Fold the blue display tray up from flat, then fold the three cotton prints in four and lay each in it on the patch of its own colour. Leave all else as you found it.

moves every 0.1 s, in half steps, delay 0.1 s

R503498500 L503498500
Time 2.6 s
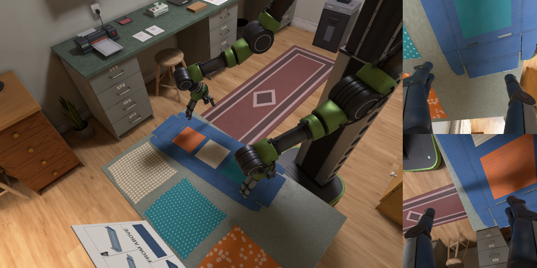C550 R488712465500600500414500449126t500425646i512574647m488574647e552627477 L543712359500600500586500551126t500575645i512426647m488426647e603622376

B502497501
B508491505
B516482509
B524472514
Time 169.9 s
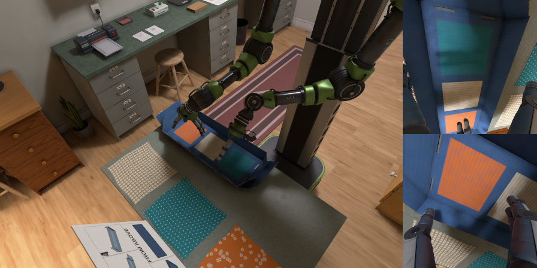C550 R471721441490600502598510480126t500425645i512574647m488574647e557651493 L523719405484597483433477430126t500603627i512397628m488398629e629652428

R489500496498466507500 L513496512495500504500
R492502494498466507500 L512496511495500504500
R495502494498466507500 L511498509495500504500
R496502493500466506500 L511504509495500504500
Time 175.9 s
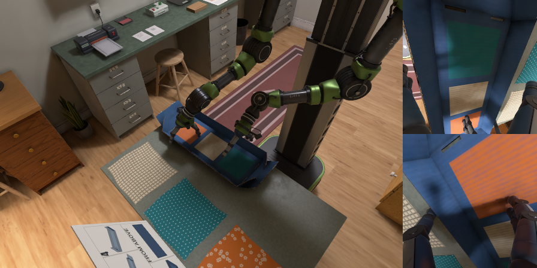C550 R466731437486599493590516541123t500433645i512573644m488573644e556651496 L527722410476594476435466432126t500603627i512397628m488398629e635653429

R508512509493508514500t500516504i500482506m500482506
R509514511493510514500t500529504i500472507m500472507
R512518514493510514500t500534502i500468506m500467506
R513522515493510514500t500531500i500468504m500468504
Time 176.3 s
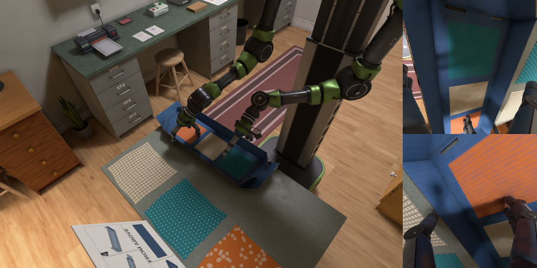C550 R467729437482598492591519537093t500451649i512561648m488559649e558652497 L527722410476594476435466432126t500603627i512397628m488398629e635653429

R513524518495510515500t500526497i500472501m500472501
R513524518496510514500t500520497i500477500m500480499
R511524517495508512500t500514496i500479499m500492497
R510522515t500507498i500484500m500502498
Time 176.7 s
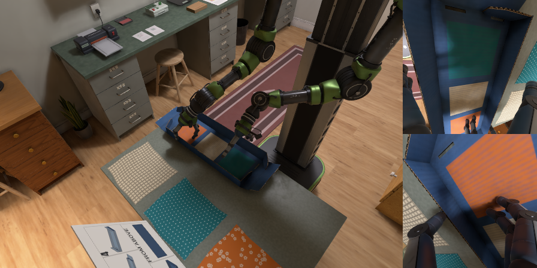C550 R468730438479598493591522534072t500456647i512555646m488536648e560652498 L527723409476594476435466432126t500603627i512397628m488398629e635653429

Rt500502499i500489501m500509499
Rt500500499i500494502m500511500
Rt500499500i500497502m500510500
R503518513496504508500t500499500i500499502m500508500
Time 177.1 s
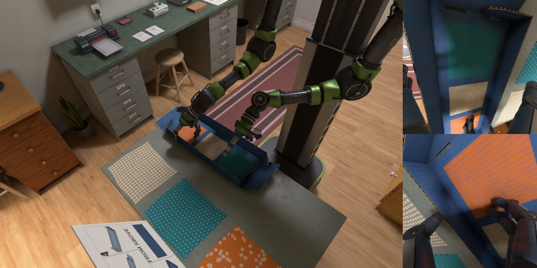C550 R468730438478597492591523533079t500451646i512552645m488542647e561653498 L527722409476594476435466432126t500603627i512397628m488398629e635653429

Rt500499500m500509500
Rt500499500i500500502
Rt500499500i500501502m500509500
hold
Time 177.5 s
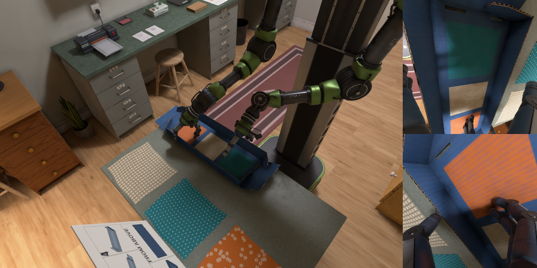C550 R468730438478597492591524533084t500447646i512552645m488543647e561653499 L527722409476594476435466432126t500603627i512397628m488398629e635653429

Rm500509500
Rt500501500
hold
Rt500501500 L497498500
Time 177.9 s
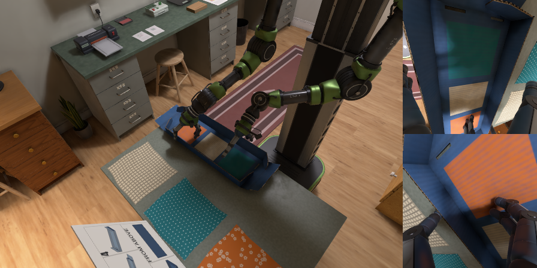C550 R468730438478597492591524533086t500445646i512552645m488544647e561653499 L527722409476594476435466432126t500603627i512397628m488398629e635653429

L493498498
L490498495
L490498495
Ri500501502 L492500494
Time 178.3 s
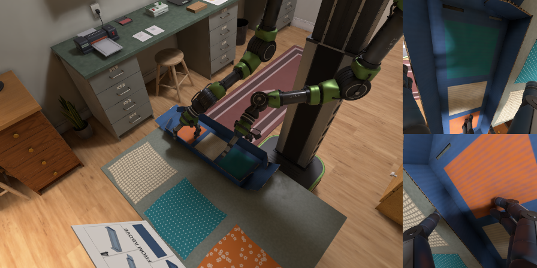C550 R468730438477597492591524533086t500445646i512552645m488544647e561653499 L526722409476594476435466432126t500603627i512397628m488398629e634653429

L492500494502500499500
L492500494503500497500
Rm500508500 L491500492506500495500
L489502491508500494500
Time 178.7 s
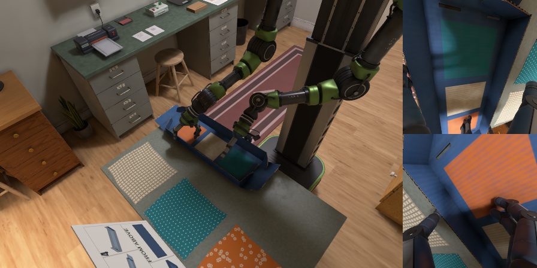C550 R468730438477597492591524533087t500445646i512552645m488545647e561653499 L525722408478595478434468431126t500603627i512397628m488398629e632652429

L488504489509500492500
L488506489509500492500
L488506489508500491500
L488508489509500489500i500501501
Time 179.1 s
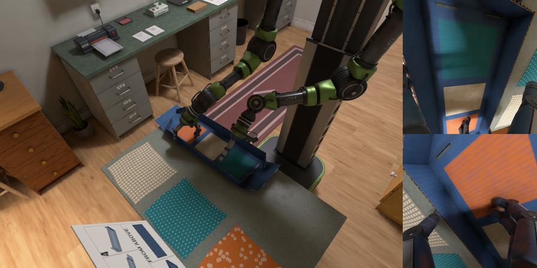C550 R468730438477597492591524533087t500445646i512552645m488545647e561653499 L524723406482597482433475430126t500603627i512397628m488397628e629652428

L488510489511500488500i500502501
L489512491511500488500
L489512491514500488500
L492514494514500488500
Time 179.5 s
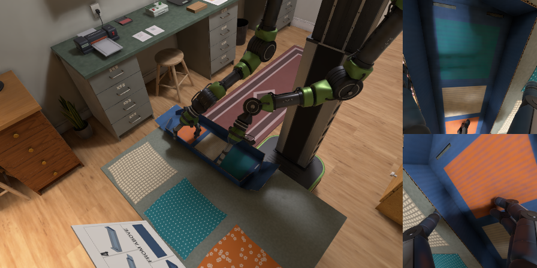C550 R468730438477597492591524533087t500445646i512552645m488545647e561653499 L522725405489599489432484429126t500603627i512398629m488397628e624650427

L493514495512500490500
L496512498511500491500
L496512498509500489500
L497510500508500491500
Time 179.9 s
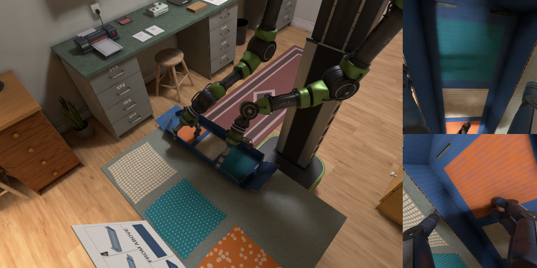C550 R468730438477597492591524533087t500445646i512552645m488545647e561653499 L522727404495600496431493428126t500603627i512398629m488398628e620649426

L499510498506500492500
L499508498506500495500
Li500499500
hold
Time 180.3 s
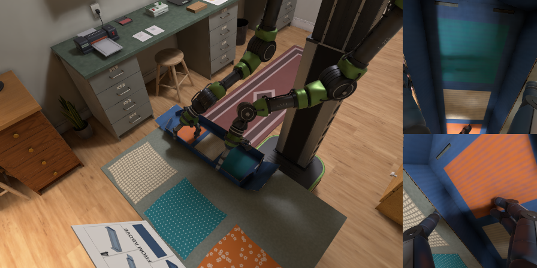C550 R468730438477597492591524533087t500445646i512552645m488545647e561653499 L522728404499600499431499428126t500603627i512397628m488398628e617648425

hold
Li500502501m500501501
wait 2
Lt500499500
L497502500t500496503i500503503m500504503
Lt500496503i500504503
L497504500m500504503
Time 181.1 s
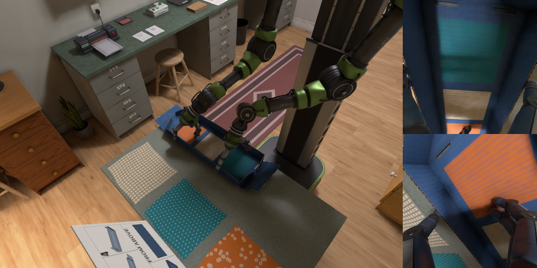C550 R468730438477597492591524533087t500445646i512552645m488545647e561653499 L522728404499600500431499428126t500601628i512397628m488397628e617648425

L499508498
L499510498
hold
L499510498
